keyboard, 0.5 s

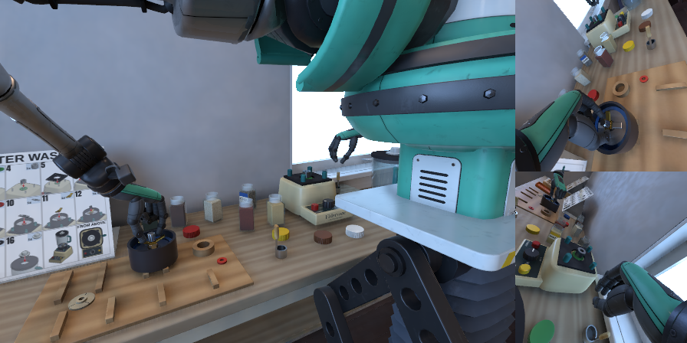R 305 193 942, -26 96 2, -96 -26 6, 10, tips 15 35 124, 21 59 125, 4 60 125, -12 60 122, -27 62 109. L -252 267 525, 0 100 0, -52 0 -85, 14, tips 15 -26 124, 15 -68 125, 7 -43 74, -10 -40 66, -21 -39 59. Base. Camera 343, -1 24 97, 100 3 0

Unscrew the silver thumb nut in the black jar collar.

L> x3 thumb 0 1 0 index 0 7 0
